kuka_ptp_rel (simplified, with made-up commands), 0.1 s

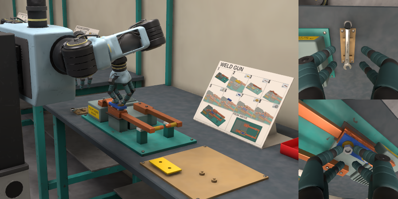R joints 102 2 -109 88 -86 66 146, 445 88 133, 15 9 -98, -49 87 0, 17, tips 19 -17 131, 19 16 131, -19 16 130, -19 -16 130. L joints 107 79 -116 101 -91 79 106, 449 425 130, 3 3 -100, 11 99 3, 49, tips 19 33 131, 19 -32 131, -19 -32 131, -19 33 131. Torso joints 766. Base. Camera -524 -1290 611, 60 75 -27, 78 -63 1

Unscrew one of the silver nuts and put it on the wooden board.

R: PTP_REL {A1 -0.99, A2 0.99, A3 0.95, A4 0.11, A5 0.38, A6 -0.63, A7 -12.53}
R: GRIP(0.7)
R: SET_thumb({thumb_x 0.0, thumb_y 3.3, thumb_z -1.2})
R: SET_index({index_x 0.0, index_y -4.7, index_z -2.3})
R: SET_middle({middle_x 0.0, middle_y -4.7, middle_z -2.0})
R: SET_ring({ring_x 0.0, ring_y 4.8, ring_z -2.0})
L: GRIP(49.4)
